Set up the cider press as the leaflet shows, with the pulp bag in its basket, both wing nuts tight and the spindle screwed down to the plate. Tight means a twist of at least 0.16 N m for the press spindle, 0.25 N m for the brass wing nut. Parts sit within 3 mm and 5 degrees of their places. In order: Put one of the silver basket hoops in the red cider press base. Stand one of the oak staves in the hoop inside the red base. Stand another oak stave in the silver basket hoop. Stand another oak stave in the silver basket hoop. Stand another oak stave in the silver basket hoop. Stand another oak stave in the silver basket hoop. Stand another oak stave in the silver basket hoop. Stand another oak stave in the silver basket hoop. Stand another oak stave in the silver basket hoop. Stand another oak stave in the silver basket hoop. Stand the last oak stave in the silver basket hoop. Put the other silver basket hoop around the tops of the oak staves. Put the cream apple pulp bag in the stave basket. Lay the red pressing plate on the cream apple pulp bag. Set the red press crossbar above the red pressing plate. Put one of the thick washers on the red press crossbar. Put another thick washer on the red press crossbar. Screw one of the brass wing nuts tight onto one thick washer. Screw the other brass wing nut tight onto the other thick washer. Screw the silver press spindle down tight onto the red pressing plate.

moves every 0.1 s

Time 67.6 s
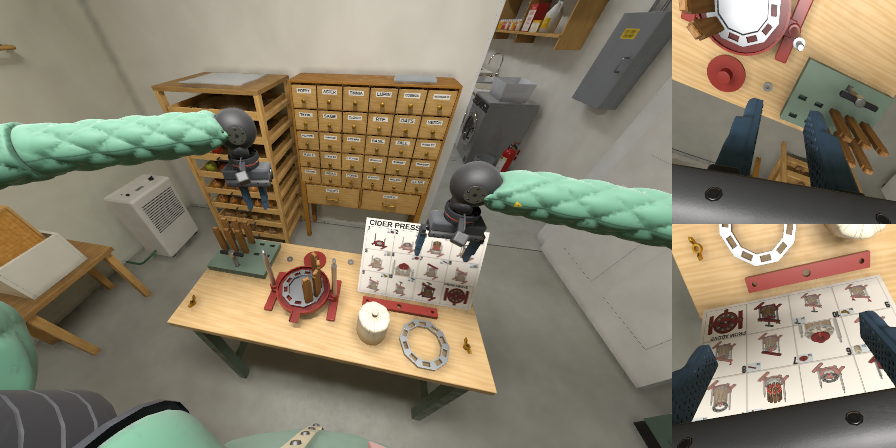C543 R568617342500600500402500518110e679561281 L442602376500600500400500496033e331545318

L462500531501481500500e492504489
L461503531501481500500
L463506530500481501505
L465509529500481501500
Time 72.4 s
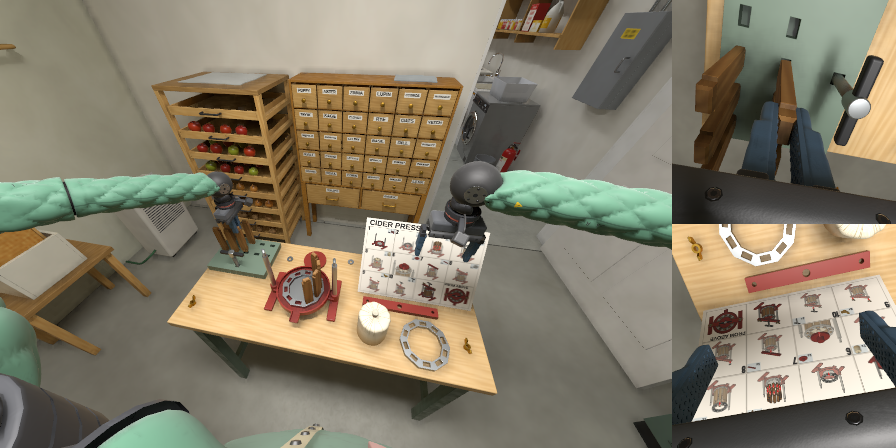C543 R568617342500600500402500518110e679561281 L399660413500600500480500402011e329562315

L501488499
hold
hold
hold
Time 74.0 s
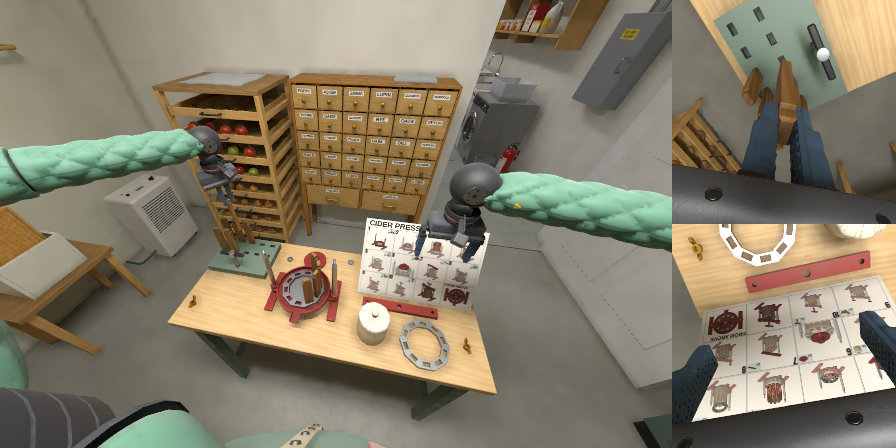C543 R568618342500600500402500518110e679562281 L405622407500600501422500437011e325552308

L515475485500519500500
L516477484500519500500
L518479482500518500500
L520480480500518500500
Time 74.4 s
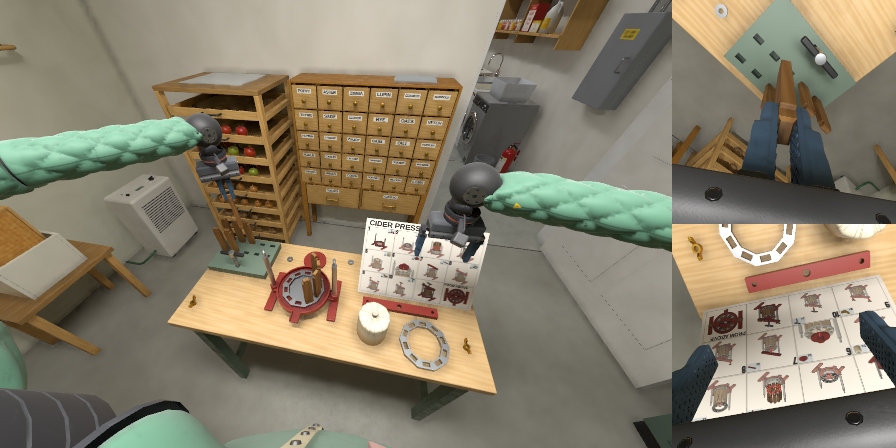C543 R568618342500600500402500518110e679562281 L412611400500600501407500464011e324550308

L521482479500519500500
L522484478500519500500e506492508
L524486476500519500500e506494509
L525487475500518500500e507495510
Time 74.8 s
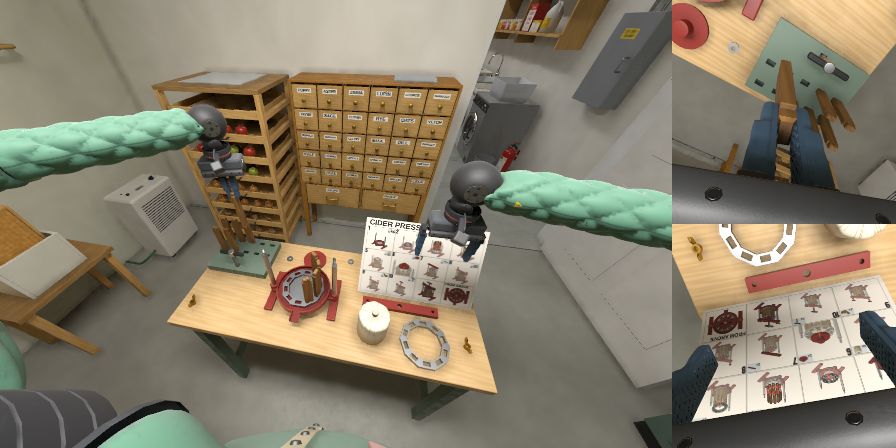C543 R568617342500600500402500518110e679561281 L420604392500600501401500489011e325547308

L527490474499519500500
L528492472499519500500
L529493472500518500500
L529496472500518500500
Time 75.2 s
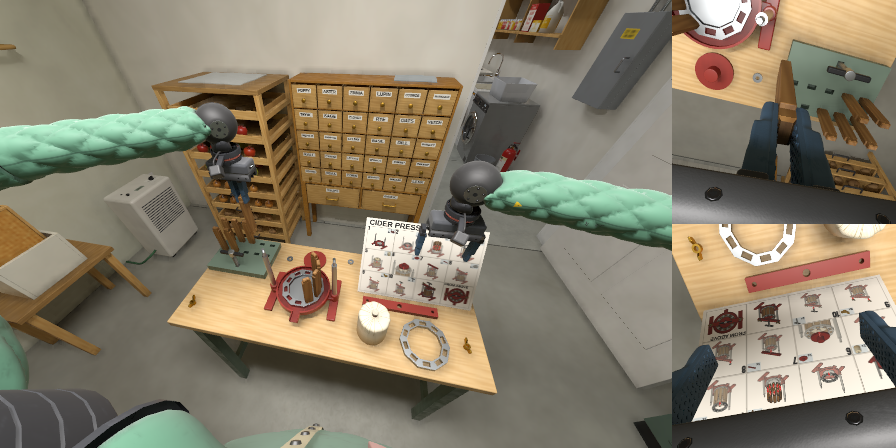C543 R568617342500600500402500518110e679562281 L431601381500600500401500516011e326546311

L529498471500519500500
L527500473500519500500
L526502475500519500500
L524504476499519500500e512497517
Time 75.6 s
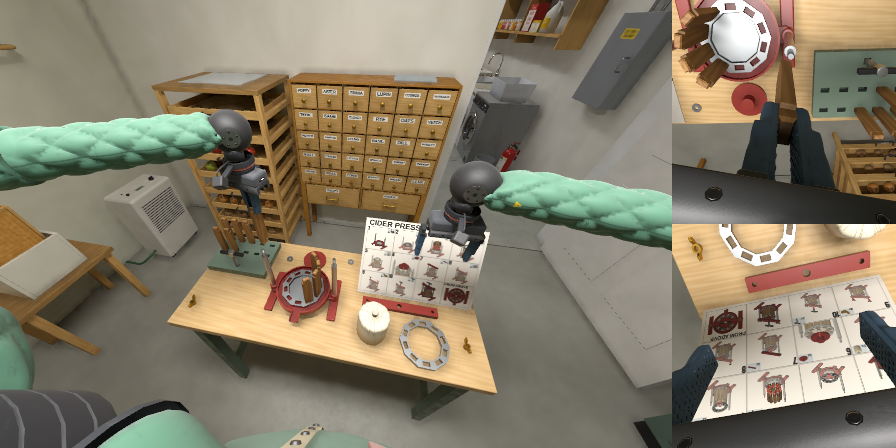C543 R568617342500600500402500518110e679562281 L444602369500600501411500547011e329546315

L522507478499518500500e511496516
L521509479500518500500
L520511480500519500500
L518513482500519500500
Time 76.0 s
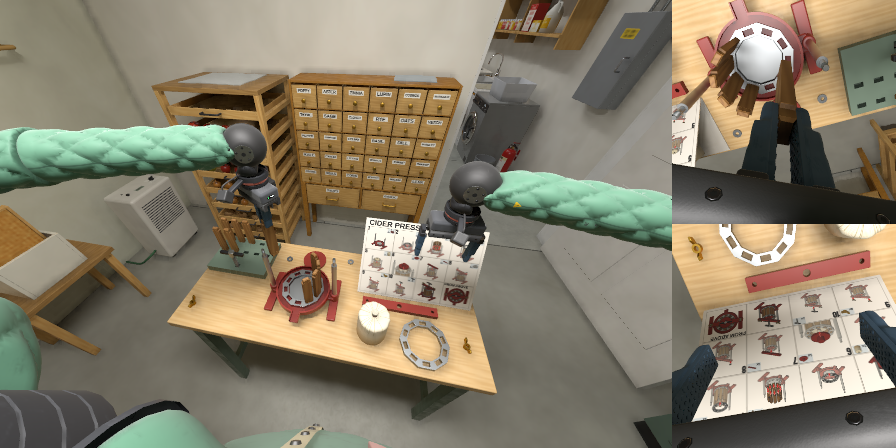C543 R568617342500600500402500518110e679562281 L453606360500600500428500569011e333545321

L516516483500519500500
L515517484500518500500
L514519485500518499500
L513522487500519499500
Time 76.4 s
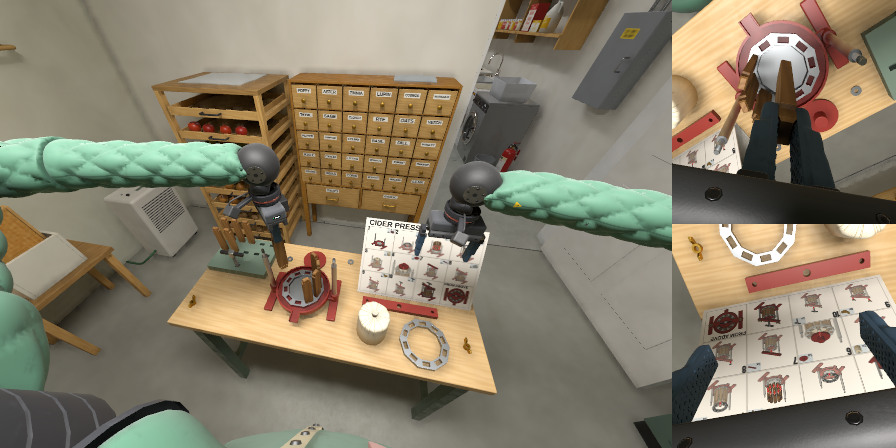C543 R568617342500600500402500518110e679562281 L460614353500600500450500586011e337548326

L511524489500519500500e511507514
L509525490500518500500
L508528491500519500500
L507531491500519500500
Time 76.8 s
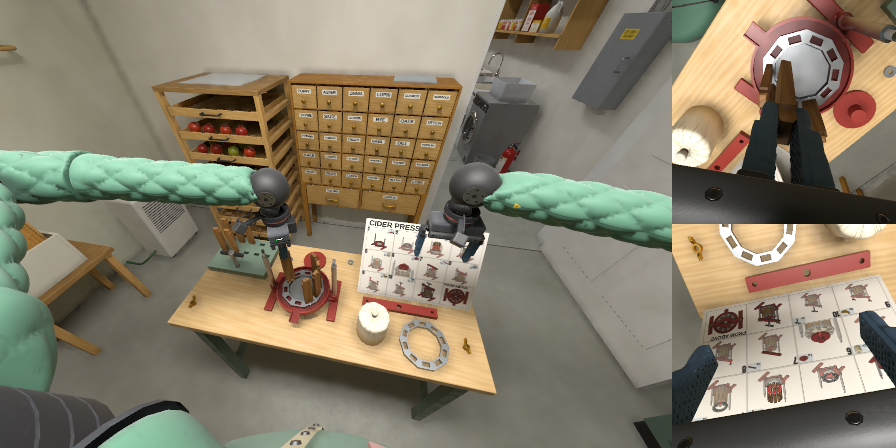C543 R568618342500600500402500518110e678562281 L463625350500600500472500596011e340553330

L505531493500518500500
L504533495500518500500
L503536496500519500500e510514510
L501536497501518500500e510512509
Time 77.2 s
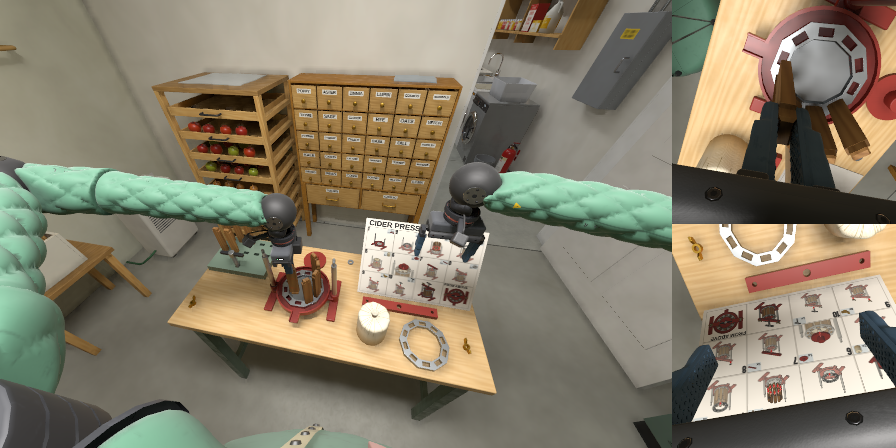C543 R568618342500600500402500518110e678562281 L465639348500600499500501600011e344559333

L500530498501513500500
L500523499500507500500
L500512499500503500500
hold
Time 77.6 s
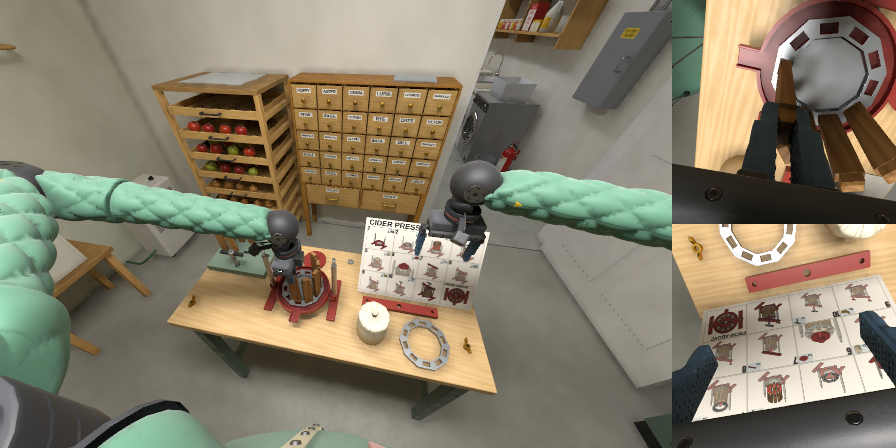C543 R568617342500600500402500518110e678562281 L466652347500600500517500599011e345562335

hold
hold
L502502499
L503506499500501500500
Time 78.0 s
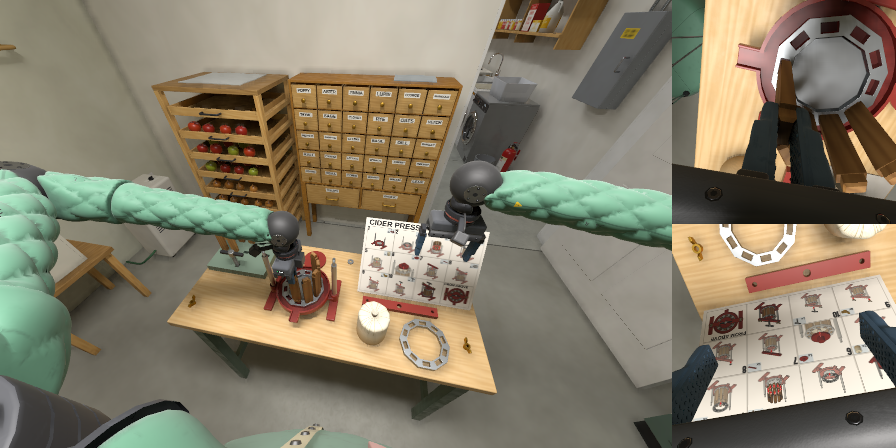C543 R568617342500600500402500518110e678562281 L466653348500600500517500598011e345563335

L502508499
L500508499
L500509499
L500509499
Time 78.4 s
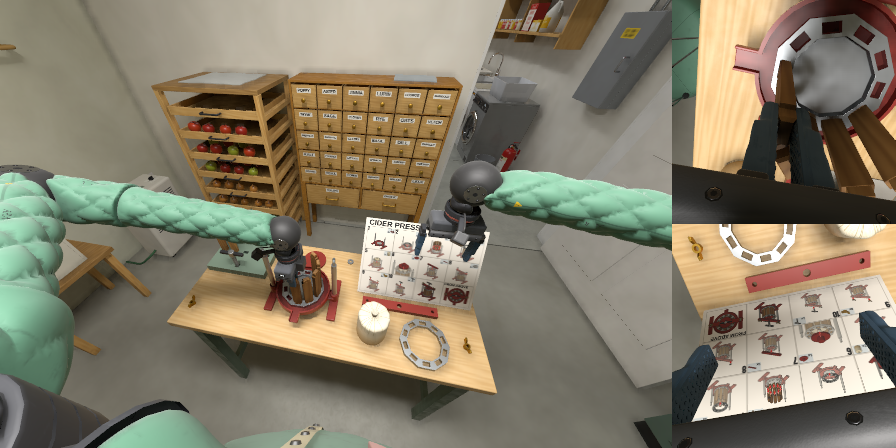C543 R568617342500600500402500518110e678562281 L466656347500600500518500598011e346565336

L500505499
hold
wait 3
L499500499
hold
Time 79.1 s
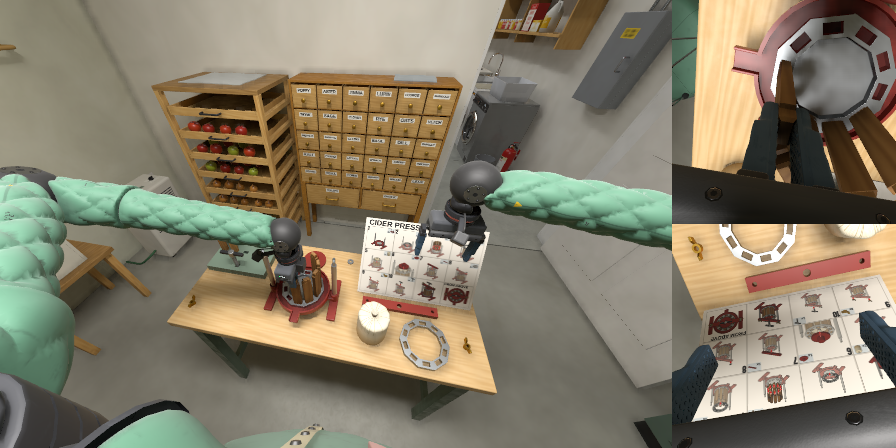C543 R568617342500600500402500518110e678562281 L466658348500600500518500598011e346566336

hold
hold
L500500499500500500521
hold
hold
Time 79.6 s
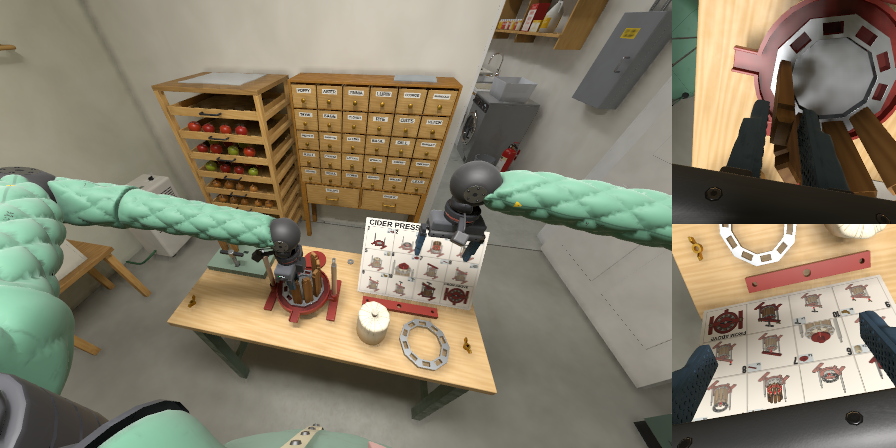C543 R568617342500600500402500518110e678562281 L466658348500600500518500598024e346566336

hold
L500490498
L500474498500498500500
L500462499501493500500e498483499
